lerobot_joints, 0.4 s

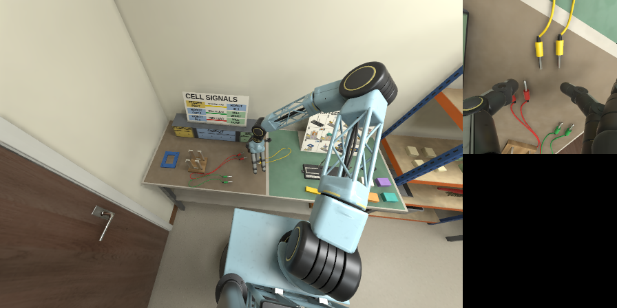R joints 17 65 42 110 -70 36 -136, 624 182 64, -3 7 -100, -89 -45 0, 72, tips 0 -49 176, 30 124 158, 0 46 178, -30 125 157. Torso joints 731. Camera 9 216 1009, 54 9 -84, 17 -98 0
{"j1.pos": 17.4, "j2.pos": 65.0, "j3.pos": 41.9, "j4.pos": 110.3, "j5.pos": -69.9, "j6.pos": 35.8, "j7.pos": -136.2, "grip.pos": 47, "thumb_x.pos": 0.0, "thumb_y.pos": -49.1, "thumb_z.pos": 175.8, "index_x.pos": 30.3, "index_y.pos": 123.7, "index_z.pos": 157.9, "middle_x.pos": 0.0, "middle_y.pos": 46.1, "middle_z.pos": 177.9, "ring_x.pos": -30.3, "ring_y.pos": 124.7, "ring_z.pos": 156.5, "t1.pos": 730.6}

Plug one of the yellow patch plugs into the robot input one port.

{"j1.pos": 22.5, "j2.pos": 69.8, "j3.pos": 45.5, "j4.pos": 103.7, "j5.pos": -69.1, "j6.pos": 41.8, "j7.pos": -156.5, "grip.pos": 47, "thumb_x.pos": 0.0, "thumb_y.pos": -49.2, "thumb_z.pos": 176.0, "index_x.pos": 30.3, "index_y.pos": 125.1, "index_z.pos": 157.3, "middle_x.pos": 0.0, "middle_y.pos": 46.6, "middle_z.pos": 178.6, "ring_x.pos": -30.3, "ring_y.pos": 124.8, "ring_z.pos": 156.5, "t1.pos": 729.5}
